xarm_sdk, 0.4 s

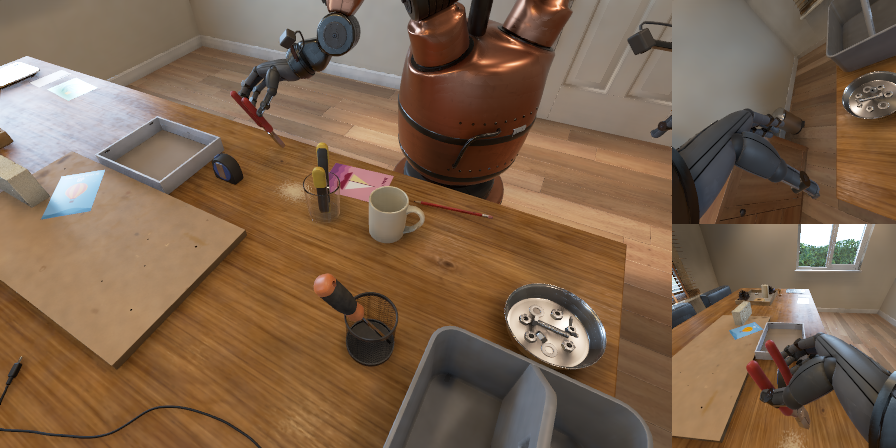R 190 -608 997, 36 -65 -67, -88 -47 -1, 48, tips 10 10 105, 17 70 105, 3 70 106, -11 64 101. L 594 -27 1032, 0 0 -100, -100 0 0, 81, tips 13 10 103, 18 -89 104, 3 -89 105, -11 -90 102. Camera 881 -596 1359, -67 14 -73, 25 97 -5
right.set_servo_cartesian([190.2, -608.1, 996.8, -179.0, -48.1, -62.7])
right.set_gripper_position(502)
right.move_thumb(10.4, 9.9, 104.5)
right.move_index(16.9, 70.3, 105.4)
right.move_middle(3.4, 69.8, 105.6)
right.move_ring(-10.6, 64.0, 101.5)
left.set_servo_cartesian([593.7, -26.9, 1031.8, 179.9, 0.0, -90.0])
left.set_gripper_position(850)
left.move_thumb(12.6, 10.3, 103.3)
left.move_index(17.8, -89.0, 104.3)
left.move_middle(3.4, -89.5, 105.3)
left.move_ring(-10.6, -90.1, 102.1)

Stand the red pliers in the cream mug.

right.set_servo_cartesian([213.3, -587.9, 1089.2, -179.1, -50.9, -61.7])
right.set_gripper_position(349)
right.move_thumb(14.4, 41.9, 96.5)
right.move_index(16.6, 50.5, 102.4)
right.move_middle(3.3, 59.1, 103.4)
right.move_ring(-10.4, 62.4, 101.7)
left.set_servo_cartesian([593.6, -26.8, 1031.8, 180.0, 0.0, -90.0])
